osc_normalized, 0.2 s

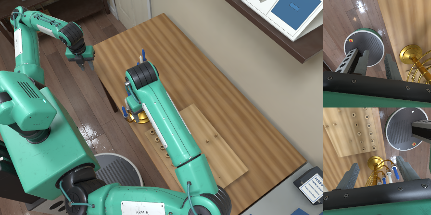R 389 -142 419, 0 0 -100, -100 7 0, 80. L 326 289 282, 0 0 -100, 83 -56 0, 34. Base. Camera 226 -487 1146, 26 40 -88, 81 -58 -3

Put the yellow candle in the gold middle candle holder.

done
